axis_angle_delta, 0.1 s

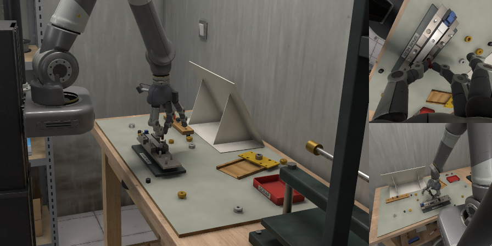R 418 126 122, 6 6 -100, 74 67 8, 4, tips 0 -16 175, 30 94 176, 0 12 177, -30 95 176. Base. Camera 54 -1498 707, 25 91 -32, 97 -25 3

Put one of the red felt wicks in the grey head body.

position: -0.1 0.0 -0.2; rotation: -0.26 -0.50 0.83 0.3; gripper: 0.0; thumb: 0.0 1.0 -0.4; index: 0.0 0.0 0.0; middle: 0.0 -1.5 -0.7; ring: 0.0 0.0 0.0
